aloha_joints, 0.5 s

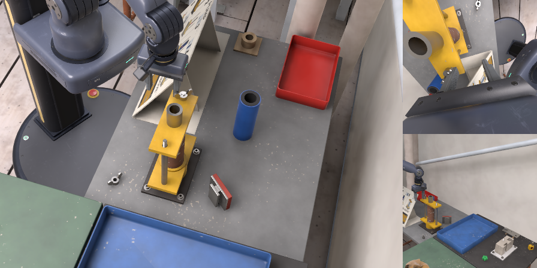R joints 0 16 101 0 63 -120, 417 0 1003, 0 0 -100, -87 -50 0, 58. Torso joints 490. Base. Camera 1044 -572 2080, -36 42 -83, 70 72 6
[0.005, 0.278, 1.758, 0.006, 1.108, -2.097, 0.52, 0.490, 0.000, 0.000, 0.000]

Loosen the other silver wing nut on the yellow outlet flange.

[-0.031, 0.371, 1.635, 0.000, 1.139, -2.055, 0.52, 0.490, 0.000, 0.000, 0.000]
